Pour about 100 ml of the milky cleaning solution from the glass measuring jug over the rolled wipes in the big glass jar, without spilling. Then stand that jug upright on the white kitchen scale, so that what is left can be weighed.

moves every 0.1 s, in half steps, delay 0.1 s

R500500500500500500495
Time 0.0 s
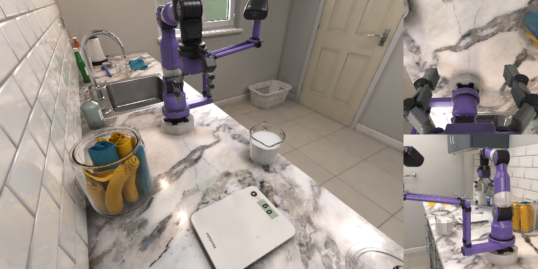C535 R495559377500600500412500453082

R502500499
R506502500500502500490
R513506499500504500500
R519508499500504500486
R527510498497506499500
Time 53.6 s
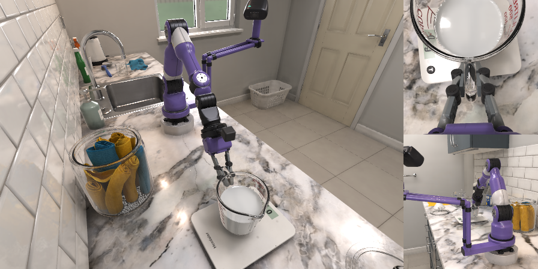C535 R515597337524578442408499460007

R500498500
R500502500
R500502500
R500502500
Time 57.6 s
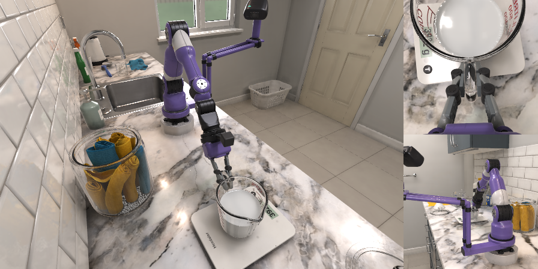C535 R515601337524577441408499460007

hold
R500500500500500500539
hold
hold
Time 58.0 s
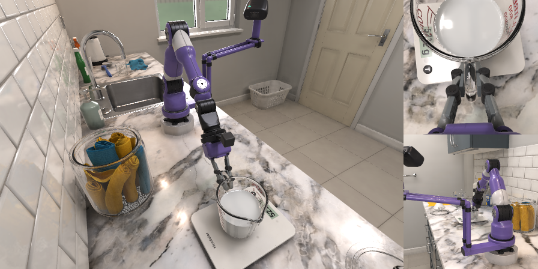C535 R515601337524578442408499461007

hold
hold
hold
hold
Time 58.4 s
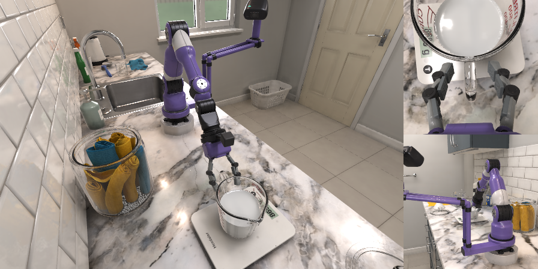C535 R515601337524577442408499460048

hold
hold
hold
hold
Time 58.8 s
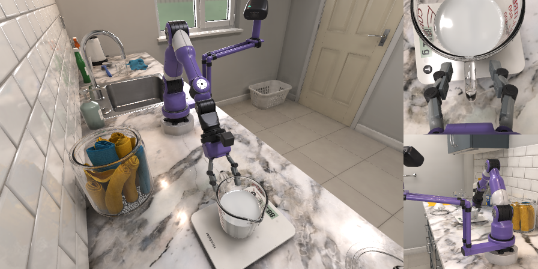C535 R515601337524577441408499460049

hold
hold
hold
hold
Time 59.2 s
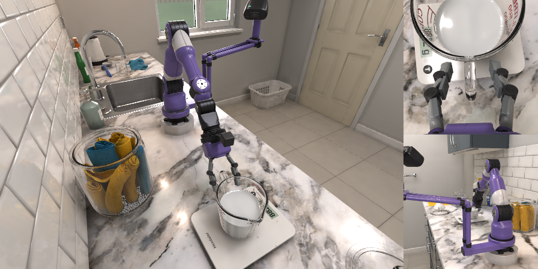C535 R515601337524577441408499460049

R500502500502500499500
hold
hold
R501500502500500500532
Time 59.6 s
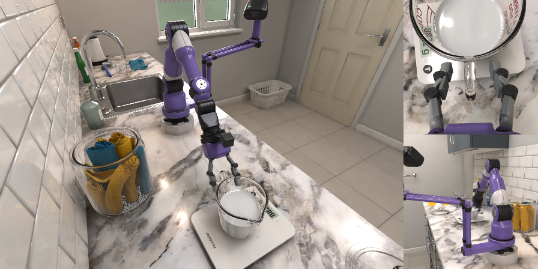C535 R515601337525578442408500461049

R499500503
R498498501
R498490505
R496482512
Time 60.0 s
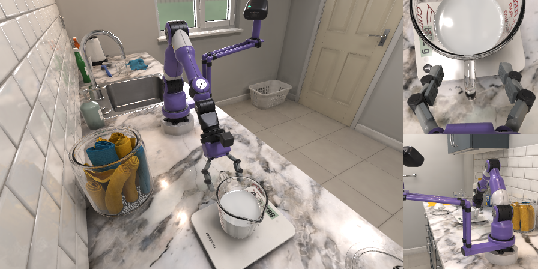C535 R514600338525578442408500461082

R494478517
R493472520
R489466522
R488464524
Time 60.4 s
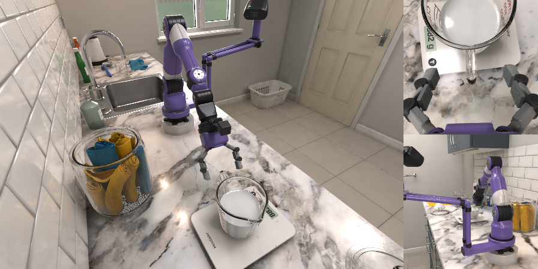C535 R513595342525578442408500461081

R489462526501500502500
R491460525
R490462523
R490464523
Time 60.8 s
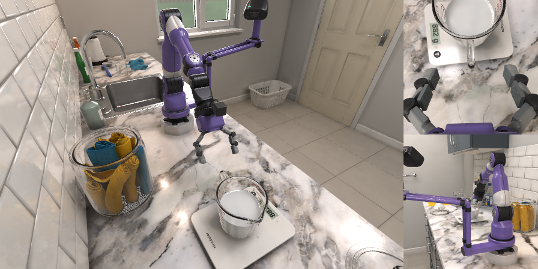C535 R511587348524578442408499460081

R489466522
R491468521
R494474517
R494478513
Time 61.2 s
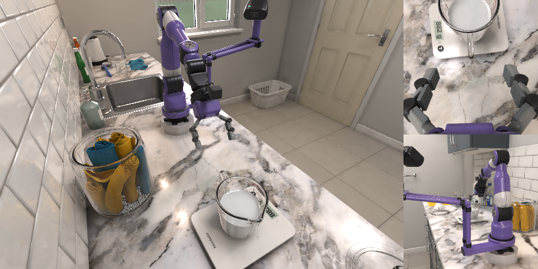C535 R509579353524578442408499460081

R495484509
R498490505
hold
hold
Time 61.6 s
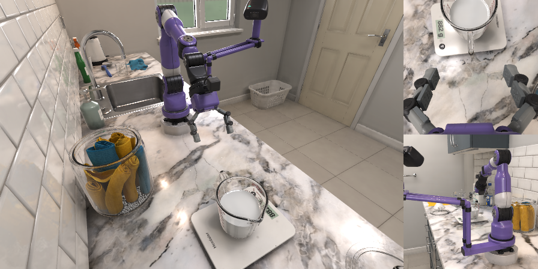C535 R508576354524578442408499460081

R500500500
hold
hold
hold
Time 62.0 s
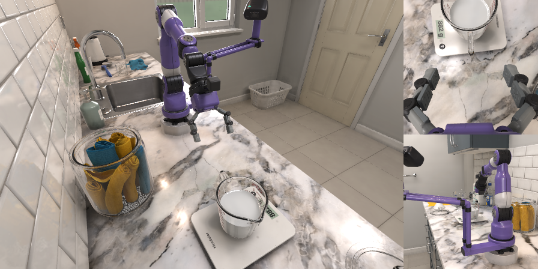C535 R508576354524578442408499461081

hold
hold
hold
hold
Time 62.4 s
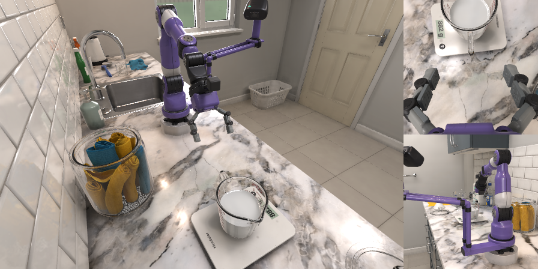C535 R508576354524578442408499460081

hold
hold
hold
hold
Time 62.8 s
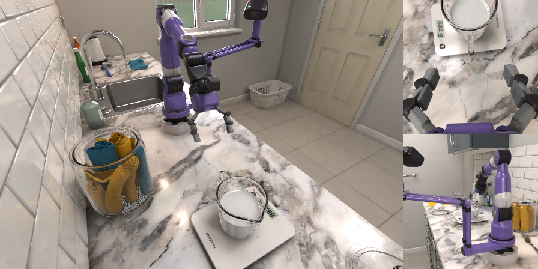C535 R508576354524578442408499461081

hold
hold
hold
hold
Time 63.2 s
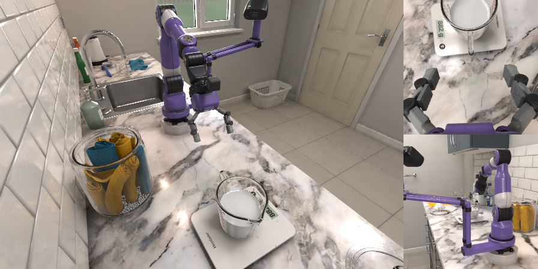C535 R508576354524578442408499461081

hold
hold
hold
hold
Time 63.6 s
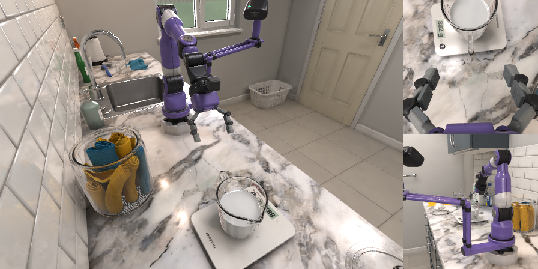C535 R508576354524578442408499460081

done
